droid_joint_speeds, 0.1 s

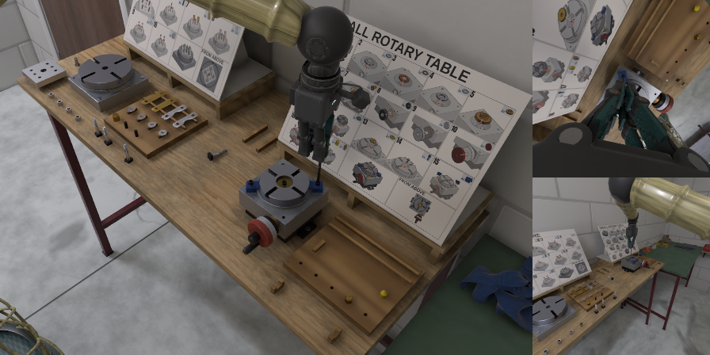R joints 112 -11 -68 88 -114 74 10, 752 -574 1040, 0 0 -100, -98 -19 0, 4. Torso joints 656. Base. Camera 181 -946 1650, 53 45 -71, 65 -76 0

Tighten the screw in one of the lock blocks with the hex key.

[-0.04, -0.01, -0.03, -0.05, -0.02, 0.03, 0.19, 1.00, 0.000, 0.000, 0.000, 0.00]
